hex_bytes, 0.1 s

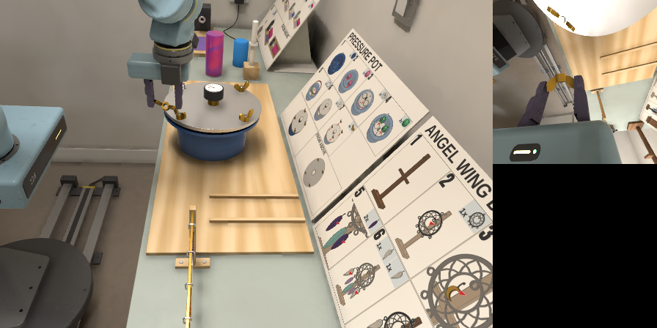R -105 352 643, 0 100 6, 100 0 1, 40. Base. Camera 549, 5 60 79, 100 -8 0

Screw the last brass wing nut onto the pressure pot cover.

8D18147EA80875B7C4943800800800
